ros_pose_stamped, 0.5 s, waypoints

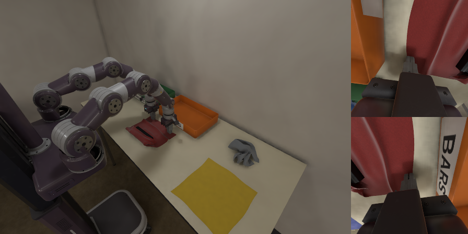R 549 -96 13, 1 0 -100, 100 0 1, 2. L 557 92 13, 0 0 -100, -100 -1 0, 0. Base. Camera 46 -713 760, 53 58 -62, 73 -69 -3
right_pose: {position: {x: 0.5492, y: -0.0964, z: 0.0132}, orientation: {x: 0.706, y: 0.708, z: 0.003, w: 0.002}}
right_gripper: {position: 0.0019}
left_pose: {position: {x: 0.5567, y: 0.0923, z: 0.0133}, orientation: {x: -0.709, y: 0.705, z: 0.001, w: 0.001}}
left_gripper: {position: 0.0000}
base: {forward: 0.0000, left: 0.0000, turn_left: 0.000}

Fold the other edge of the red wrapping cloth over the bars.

right_pose: {position: {x: 0.5477, y: -0.0962, z: 0.0103}, orientation: {x: 0.706, y: 0.708, z: 0.000, w: -0.001}}
right_gripper: {position: 0.0061}
left_pose: {position: {x: 0.5558, y: 0.0922, z: 0.0113}, orientation: {x: -0.709, y: 0.705, z: 0.000, w: 0.002}}
